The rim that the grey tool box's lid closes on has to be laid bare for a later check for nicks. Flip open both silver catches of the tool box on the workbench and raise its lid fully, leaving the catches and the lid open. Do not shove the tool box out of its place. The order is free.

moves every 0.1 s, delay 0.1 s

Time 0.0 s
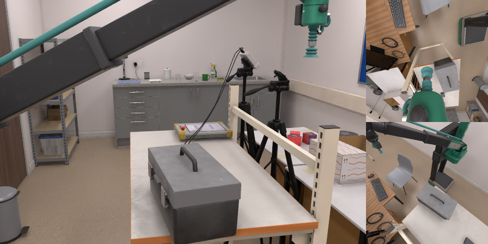C515 R554513391500600500401500487040e531475395

hold
R494504505
R486510514
R476517524500499500500
R468522532
R465525535500498500500
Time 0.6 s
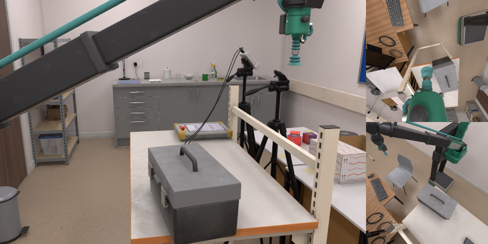C515 R547518398500600500401500486040e526478400

R464527536
R464527535
R464527535500499500500
R464527535500498500500
R464529536
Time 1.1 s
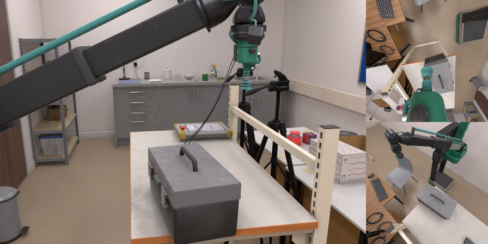C515 R529531417500600500401500483040e508492417

R466529535500499500500
R466529534
R466530534501498500500
R466531534
R467531534500498500500
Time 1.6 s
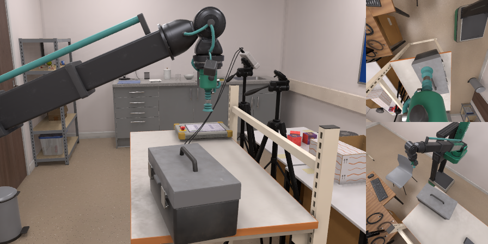C515 R512547435501600500402501481040e490506433

R467532533
R467534533500499501500
R468534532500499501500
R469535531500498500500
R469537532
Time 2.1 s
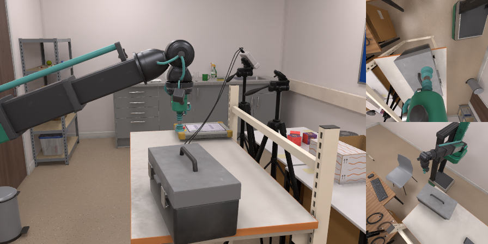C515 R496564453500600499402500479040e474522448

R471538530501499500500
R472541529501499500500
R474542528500498500500
R476545526
R479548523500499500500
